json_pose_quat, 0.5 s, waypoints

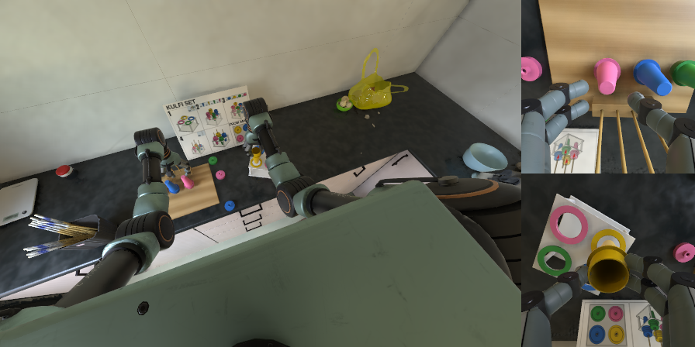R 565 -159 187, 1 0 -100, -8 100 0, 33, tips 0 -27 145, 12 24 147, -12 23 147. L 593 198 143, 0 0 -100, 0 100 0, 40, tips 0 29 146, 12 -28 147, -12 -28 147. Base. Head -20 61. Camera 117 -22 832, 45 -16 -88, -33 -94 0
{"right": {"position": [0.565, -0.159, 0.187], "rotation": [0.007, -0.039, 0.999, -0.001], "gripper": 0.033, "thumb": [0.000, -0.027, 0.145], "index": [0.012, 0.024, 0.147], "middle": [-0.012, 0.023, 0.147]}, "left": {"position": [0.593, 0.198, 0.143], "rotation": [0.002, -0.001, -1.000, 0.001], "gripper": 0.040, "thumb": [0.000, 0.029, 0.146], "index": [0.012, -0.028, 0.147], "middle": [-0.012, -0.028, 0.147]}, "base": [0.000, 0.000, 0.000], "head": [-0.340, 1.070]}

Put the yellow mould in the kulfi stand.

{"right": {"position": [0.565, -0.159, 0.175], "rotation": [0.009, -0.039, 0.999, -0.001], "gripper": 0.019, "thumb": [0.000, -0.016, 0.142], "index": [0.012, 0.015, 0.145], "middle": [-0.012, 0.015, 0.145]}, "left": {"position": [0.594, 0.197, 0.130], "rotation": [0.001, -0.001, -1.000, 0.001], "middle": [-0.012, -0.027, 0.146]}}
